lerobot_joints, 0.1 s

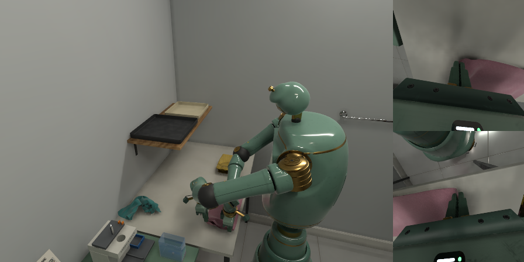R joints 58 -13 -105 71 87 -98 124, 292 110 13, 0 -10 -99, 1 99 -10, 3. L joints 78 20 -113 83 107 -75 -94, 418 105 41, -16 0 -99, 0 -100 0, 2. Torso joints 392. Base. Camera 146 1019 1010, 29 -85 -43, -95 -30 -3
{"right_j1.pos": 58.1, "right_j2.pos": -13.0, "right_j3.pos": -104.5, "right_j4.pos": 71.5, "right_j5.pos": 86.9, "right_j6.pos": -97.5, "right_j7.pos": 123.6, "right_grip.pos": 3, "left_j1.pos": 78.2, "left_j2.pos": 20.4, "left_j3.pos": -113.0, "left_j4.pos": 82.7, "left_j5.pos": 106.9, "left_j6.pos": -75.3, "left_j7.pos": -94.3, "left_grip.pos": 2, "t1.pos": 391.6, "forward.pos": 0.0, "left.pos": 0.0, "turn_left.pos": 0.0}

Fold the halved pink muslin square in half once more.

{"right_j1.pos": 57.9, "right_j2.pos": -12.8, "right_j3.pos": -104.7, "right_j4.pos": 71.5, "right_j5.pos": 86.7, "right_j6.pos": -97.4, "right_j7.pos": 123.6, "right_grip.pos": 2, "left_j1.pos": 78.3, "left_j2.pos": 20.4, "left_j3.pos": -113.0, "left_j4.pos": 82.7, "left_j5.pos": 107.0, "left_j6.pos": -75.3, "left_j7.pos": -94.3, "left_grip.pos": 2, "t1.pos": 391.5, "forward.pos": 0.0, "left.pos": -0.2, "turn_left.pos": 0.0}
